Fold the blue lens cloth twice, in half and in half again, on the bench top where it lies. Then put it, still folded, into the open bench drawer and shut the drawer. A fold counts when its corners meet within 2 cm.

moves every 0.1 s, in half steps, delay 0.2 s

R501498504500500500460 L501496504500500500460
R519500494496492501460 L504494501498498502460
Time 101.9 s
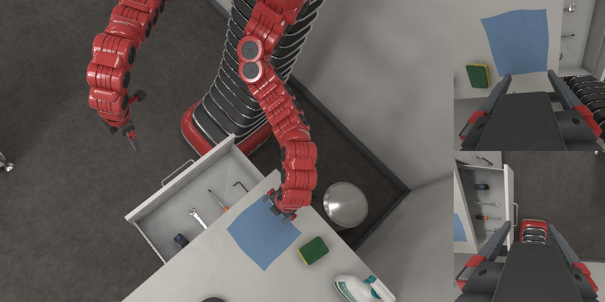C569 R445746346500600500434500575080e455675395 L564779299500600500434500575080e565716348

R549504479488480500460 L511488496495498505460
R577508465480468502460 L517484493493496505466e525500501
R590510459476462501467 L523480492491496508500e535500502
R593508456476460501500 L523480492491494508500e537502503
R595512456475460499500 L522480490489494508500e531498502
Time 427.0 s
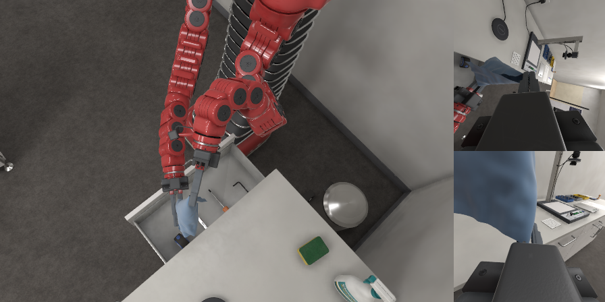C569 R487766283514517402401500486002e484752400 L496714289482553417488415448002e545709352

hold
hold
hold
hold
hold
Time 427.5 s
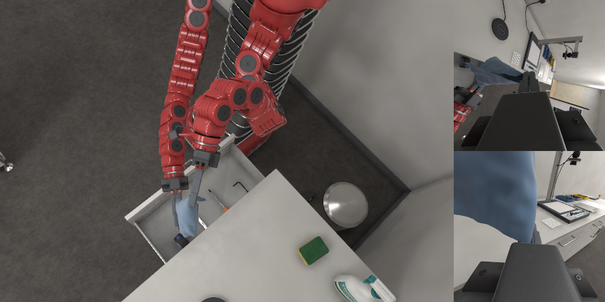C569 R487766283514517402401500486004e484752400 L496714289482553417488415448002e545709352

hold
hold
hold
hold
hold
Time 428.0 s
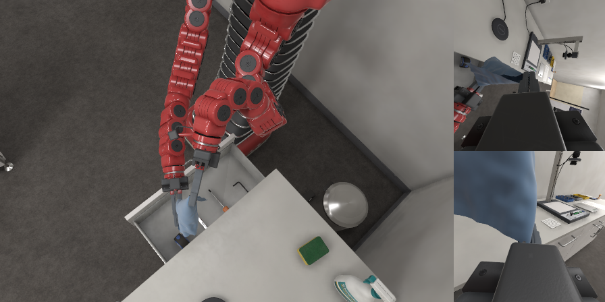C569 R487766283514517403401500486004e484752400 L496714289482553417488415448002e545709352

hold
hold
hold
hold
hold
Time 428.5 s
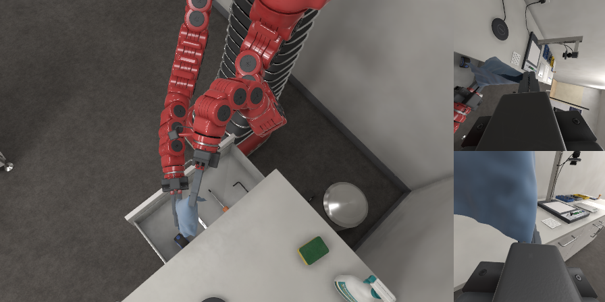C569 R487766283514517403401500486004e484752400 L496714289482553417488415448002e545709352

hold
hold
hold
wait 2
R502502502
R502508500
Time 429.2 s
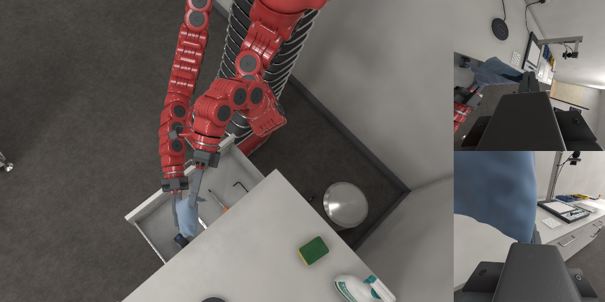C569 R487766283514517403401500486004e484752400 L496714289482553417488415448002e545709352

R502514500
R500512500
R500514500
R500514502
R501516504
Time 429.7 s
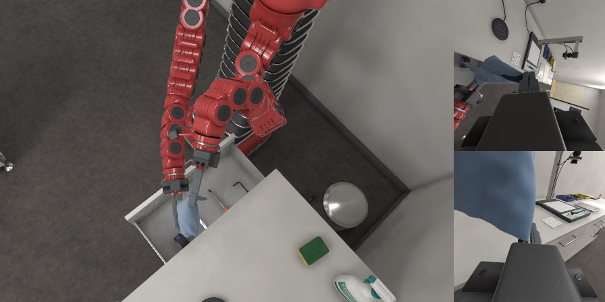C569 R487769282514517402401500485004e483752399 L496714289482553417488415448002e545709352

R501514504
R503514504
R501516504
R501516504
R499512504
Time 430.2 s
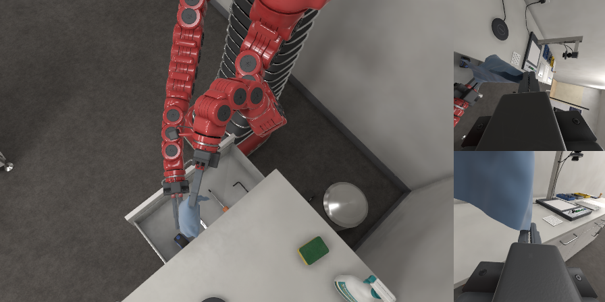C569 R487773282514517402401500486004e482752398 L496714289482553417488415448002e545709352

R499512504
R501514504
hold
hold
hold
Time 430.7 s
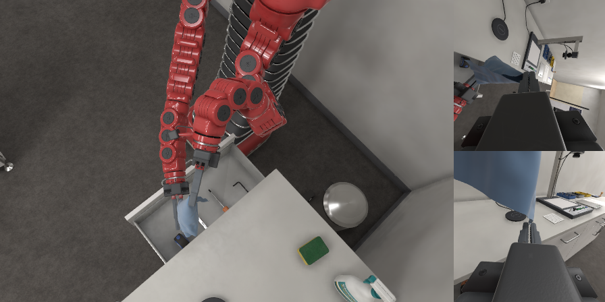C569 R487777281514517402401500486004e483750396 L496714289482553417488415448002e545709352

hold
R501496506
hold
hold
hold
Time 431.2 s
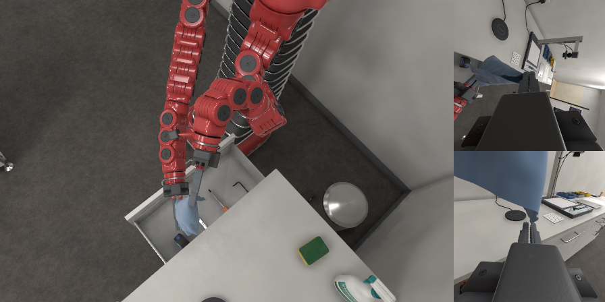C569 R487777281514517402401500486004e483749395 L496714289482553417488415448002e545709352

hold
hold
hold
hold
hold
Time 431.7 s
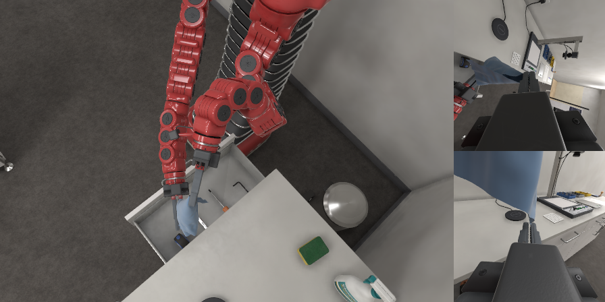C569 R487777281514517403401500486004e483749395 L496714289482553417488415448002e545709352

hold
hold
hold
hold
hold
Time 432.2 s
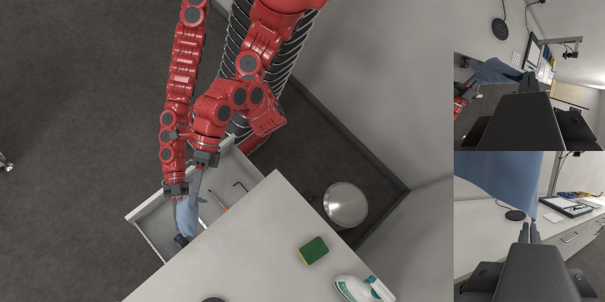C569 R487777281514517403401500486004e483749395 L496714289482553417488415448002e545709352

hold
hold
hold
hold
hold
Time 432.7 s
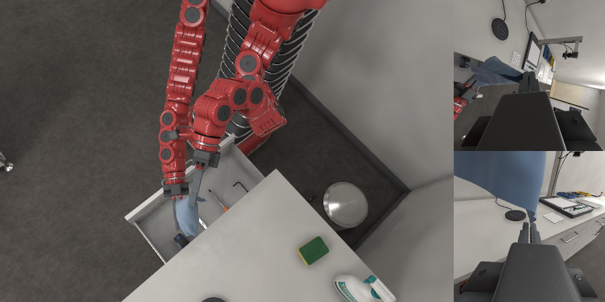C569 R487777281514517403401500486004e483749395 L496714289482553417488415448002e545709352

hold
hold
hold
R501494508500500500524
R497490521498500498500
R493484535494500499500e506556544
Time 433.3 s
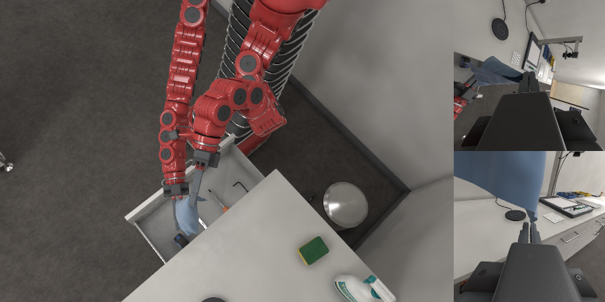C569 R487777281514517403401500486004e483749395 L496714289482553417488415448002e545709352

R489480550490500499500
R494472557488500500500
R496472559488500500500
R496472557488500498500
R495470555486500498500
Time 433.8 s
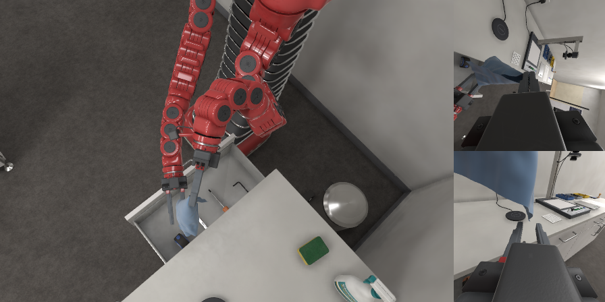C569 R485775287514514402401500485028e484758403 L496714289482553417488415448002e544709352

R493476555488500498500
R496478543490500497500
hold
hold
R499498504
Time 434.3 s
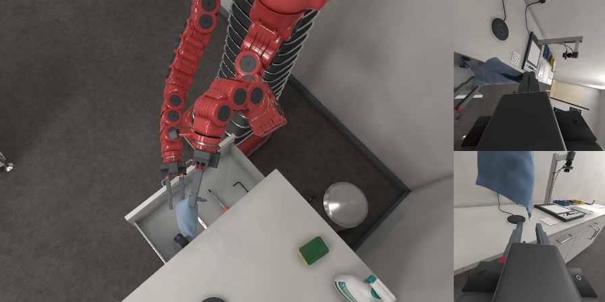C569 R484770298514507401401500486028e480765415 L496714289482553417488415448002e544710352

R501498504
hold
hold
hold
hold
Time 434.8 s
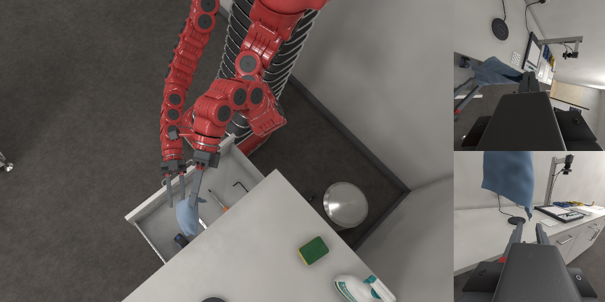C569 R484770299514505401401500486028e480766416 L496714289482553417488415448002e544710352

hold
R499496504
hold
R497496510497500496503 L493496507500502500500
R492498527494504483500 L474494518500506500500
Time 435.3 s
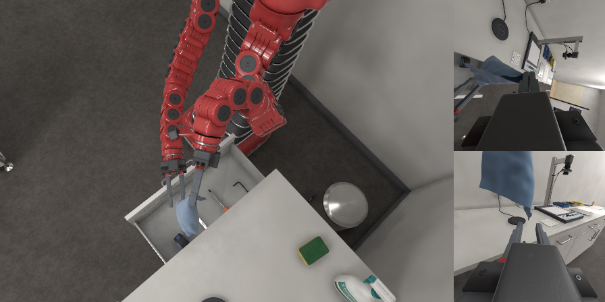C569 R484770299514505401401500486028e480766417 L496714289482553417488415448002e544710352

R482500545488508469500 L453492527500510500500
R477498556486512459500 L440490534498514500500
R478496558484512458500 L438490535498514500500
R478498560484512458500 L438492535500514500500
R476494558482512458500 L440492532500514500500
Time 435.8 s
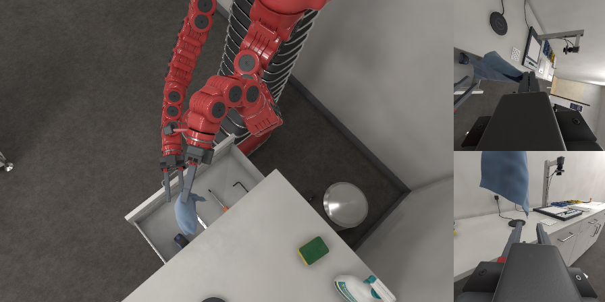C569 R482771304511499401401513489031e479773422 L490713293478553418486415449002e541709352

R474492558482512458500 L438492533500514500500
R472490558482512458500 L438492535498514500500
R471490556482512458500 L438492537500514500500
R471490556482512458500 L441492538500514500500
R471490554482512458500 L443492538500514500500
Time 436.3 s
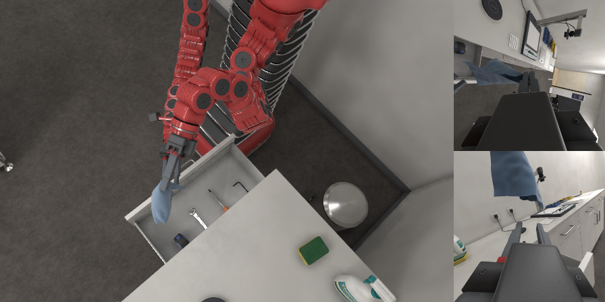C569 R477772316499487401409542495031e487783433 L477712299470553421481415451002e533708354

R471486550482514458500 L443494540498514500500
R470490548484514458500 L443494540500514500500
R470488546480512460500 L443494542500514500500
R472484544473506465500 L445494542500514500500
R474482544467502468500 L446496546498514500500
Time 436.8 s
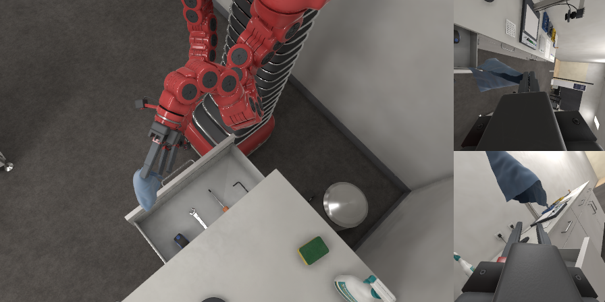C569 R471771327484478404426567497031e498785440 L464711307462553424476415453002e525708356

R473480542464498473500 L446496546500514500500
R475480540462498473500 L448496547500512500500
R473478538462498473500 L450496547500514500500
R473478538462498473500 L450496551500514500500
R473476536462498475500 L450496551500514500500
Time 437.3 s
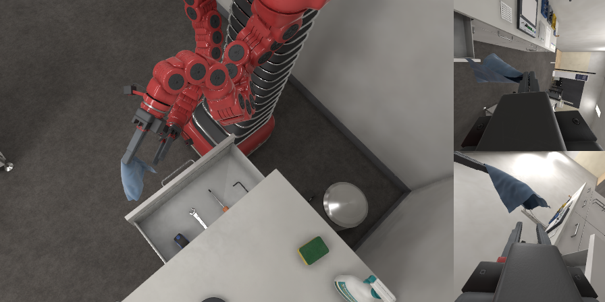C569 R465768336475463411444581482031e503785442 L452710316455553428471415456002e517708359

R474478534462498475500 L450496551500514500500
R472476534462498475500 L451498553500514500500
R472478532462496473500 L453498553500514500500
R470476534462496473500 L455498553500514500500
R472476534462498473500 L453498553500514500500
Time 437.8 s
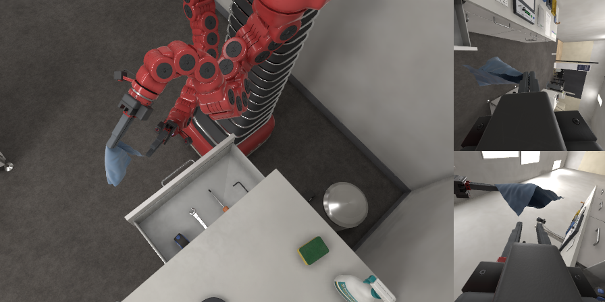C569 R459763344465444425462582457031e499786439 L441710327447553434466415459002e509708364

R472476534462498475500 L453498553500514500500e469504522
R474480530467498478500 L460498546500512500500e475500522
R483488521 L474498532
hold
R501496504498500498500 L499496506
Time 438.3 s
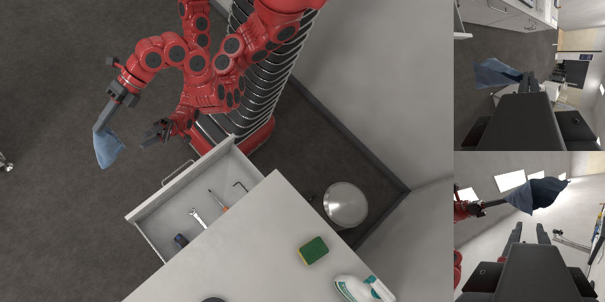C569 R453759350454434440477574437031e494784436 L432710337442553439463415462002e504708368

hold
hold
hold
hold
R503496504
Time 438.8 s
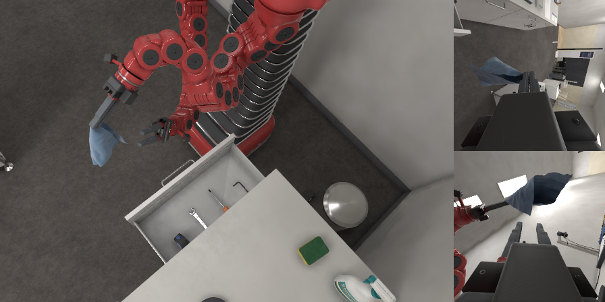C569 R452759351453433442479572434031e493784435 L430710339441553440462415462002e503708369

R504496501
hold
hold
R500498502
L503498504
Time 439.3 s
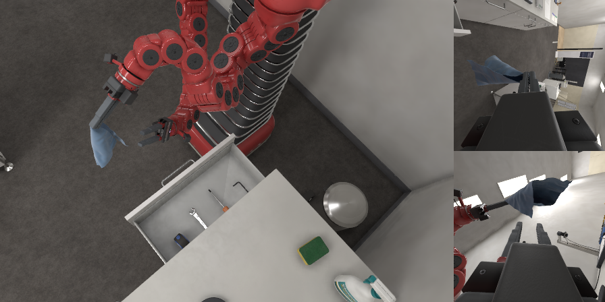C569 R453758351453433442479572434031e493784435 L430710339441553440462415462002e503708369

hold
hold
hold
hold
hold
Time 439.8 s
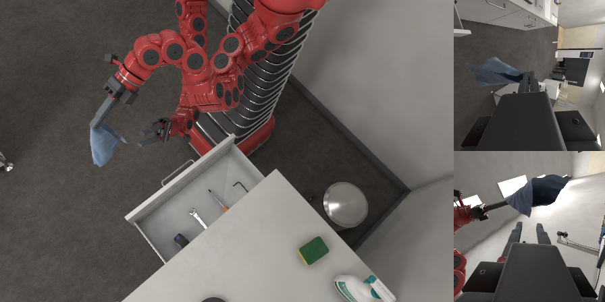C569 R453759350453433442479572434031e492784435 L430710339441553440462415462002e503708369

hold
hold
hold
hold
hold
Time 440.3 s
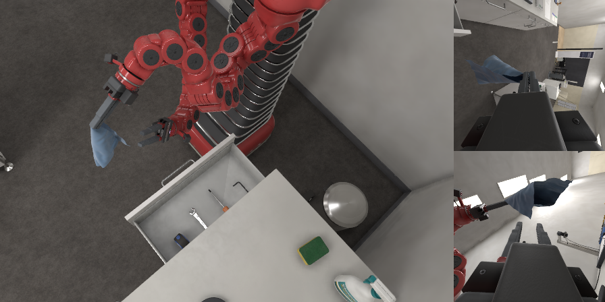C569 R453759350453433442479572434031e492784435 L430710339441553440462415462002e503708369

hold
hold
hold
hold
hold
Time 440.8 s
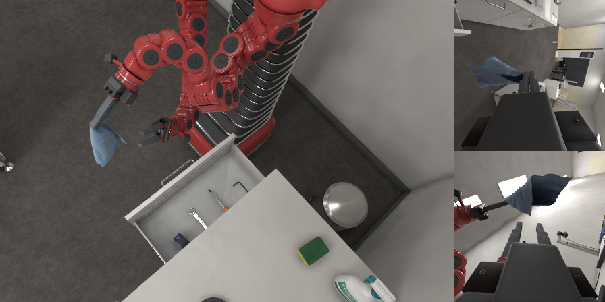C569 R453759350453433442479572434031e492784435 L430710339441553440462415462002e503708369

hold
hold
hold
hold
hold
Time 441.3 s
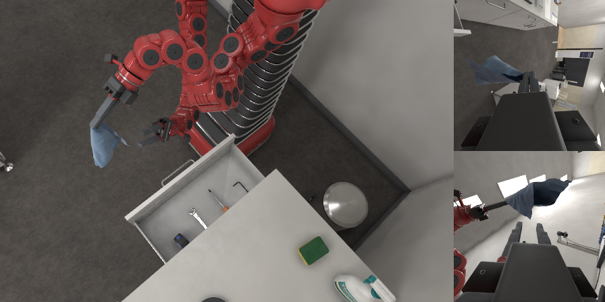C569 R453759350453433442479572434031e492784435 L430710339441553440462415462002e503708369

hold
hold
hold
hold
hold
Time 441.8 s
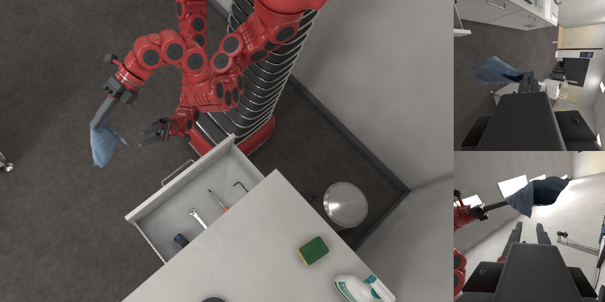C569 R453759350453433442479572434031e492784435 L430710339441553440462415462002e503708369

hold
hold
hold
hold
hold
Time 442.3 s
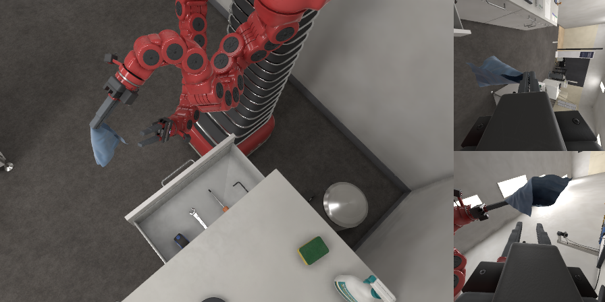C569 R453759350453433442479572434031e492784435 L430710339441553440462415462002e503708369

hold
hold
hold
hold
hold
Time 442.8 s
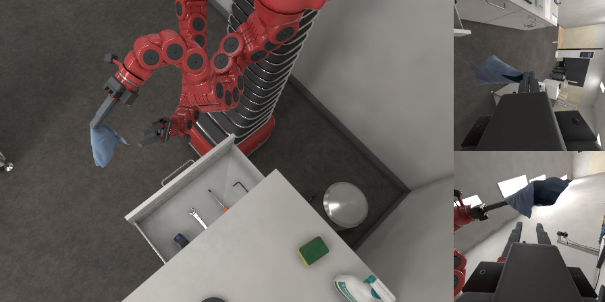C569 R453759350453433442479572434031e492784435 L430710339441553440462415462002e503708369

hold
hold
hold
hold
hold
